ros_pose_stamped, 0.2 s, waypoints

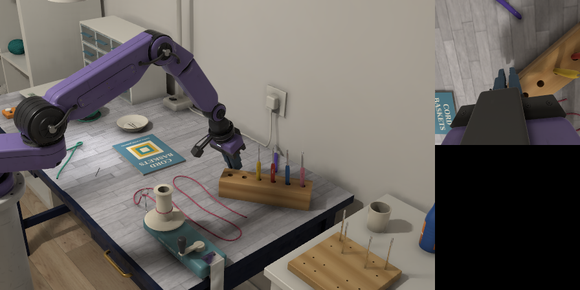R 659 -37 56, 40 2 -92, 6 -100 0, 11. Camera -197 -964 813, 57 67 -48, 77 -64 2
pose: {position: {x: 0.6591, y: -0.0366, z: 0.0559}, orientation: {x: -0.979, y: -0.032, z: -0.202, w: 0.006}}
gripper: {position: 0.0109}

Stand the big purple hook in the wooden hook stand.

pose: {position: {x: 0.6408, y: -0.0500, z: 0.0551}, orientation: {x: -0.984, y: -0.032, z: -0.177, w: 0.007}}
gripper: {position: 0.0110}
